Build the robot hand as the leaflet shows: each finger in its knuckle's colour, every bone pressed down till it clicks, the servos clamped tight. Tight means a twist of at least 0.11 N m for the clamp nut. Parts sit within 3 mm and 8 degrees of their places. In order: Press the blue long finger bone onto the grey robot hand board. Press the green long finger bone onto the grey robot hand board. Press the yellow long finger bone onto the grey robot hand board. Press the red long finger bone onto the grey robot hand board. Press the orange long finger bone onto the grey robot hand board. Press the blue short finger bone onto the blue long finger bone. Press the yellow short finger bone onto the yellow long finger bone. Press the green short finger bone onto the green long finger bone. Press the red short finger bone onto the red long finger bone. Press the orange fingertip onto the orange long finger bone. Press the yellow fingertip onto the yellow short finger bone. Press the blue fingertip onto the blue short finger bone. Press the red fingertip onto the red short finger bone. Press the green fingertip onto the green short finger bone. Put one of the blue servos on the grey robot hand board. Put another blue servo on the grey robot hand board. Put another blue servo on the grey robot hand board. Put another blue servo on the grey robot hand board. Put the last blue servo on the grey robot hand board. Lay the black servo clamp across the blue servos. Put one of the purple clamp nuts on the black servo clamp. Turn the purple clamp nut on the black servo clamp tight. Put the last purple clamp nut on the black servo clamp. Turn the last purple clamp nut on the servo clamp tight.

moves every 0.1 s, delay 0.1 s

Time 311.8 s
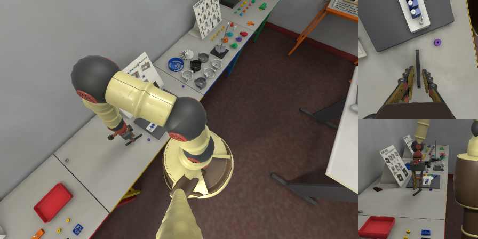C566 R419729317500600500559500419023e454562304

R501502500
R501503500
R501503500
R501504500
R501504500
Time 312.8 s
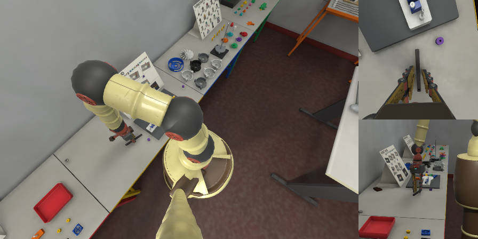C566 R418734317501600500559500419023e451566305

hold
hold
hold
R501499500500500500477
hold
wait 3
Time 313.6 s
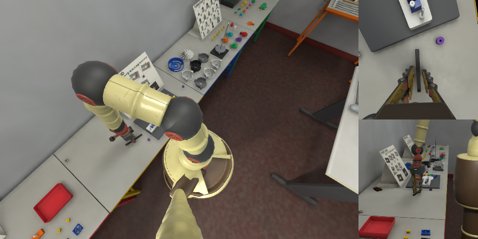C566 R418735317501600500559500419023e451567305

hold
hold
hold
hold
hold
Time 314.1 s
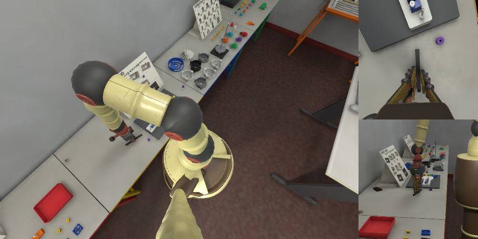C566 R418735317501600500559500419011e451567305

R502486500500499500500
R503473501500497500500
R508463505500495501500
R517462510500493500500
R525466517500492500500
R532472522500492500500
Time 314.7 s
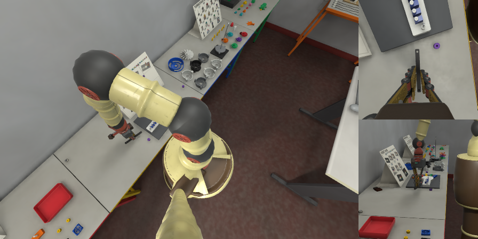C566 R421723319500600500564501423011e460557304

R537483527500492499500
R538491530500492499500
R539497530500493499500
R539499530500493499500
R538500529501494499500
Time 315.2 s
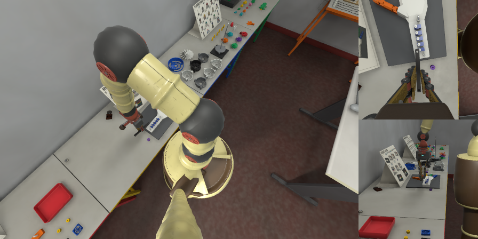C566 R438715332499600499574500433011e473549310

R536500527501494499500
R529500522501495500500
R523501516501496499500
R517503512501497499500
R513505509501497499500
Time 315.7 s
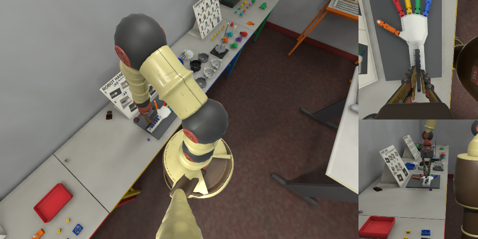C566 R453715343499600500580500440011e481549317

R508509505
R504510501
R502507500500500500500
hold
hold
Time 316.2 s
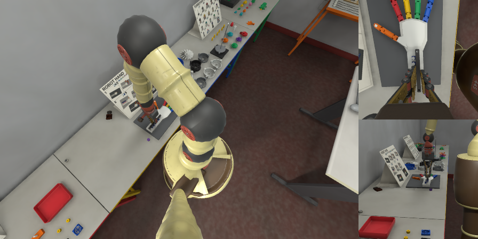C566 R457719346500600500581500442011e480551321

hold
hold
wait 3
R501499499
R501500499
hold
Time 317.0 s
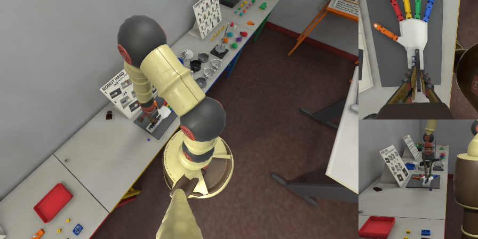C566 R457719346500600500581500442011e480552321

R500500500
R500500501
hold
hold
hold
